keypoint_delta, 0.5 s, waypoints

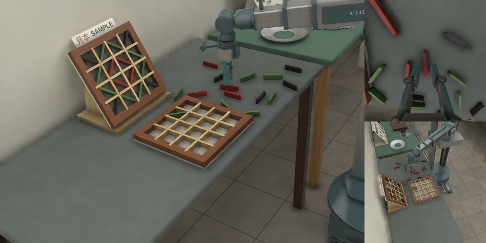R 97 857 1550, 0 100 0, 34 0 94, 24. Camera 910, -5 56 83, 100 9 0

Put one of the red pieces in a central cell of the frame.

R503530498501500501501500501
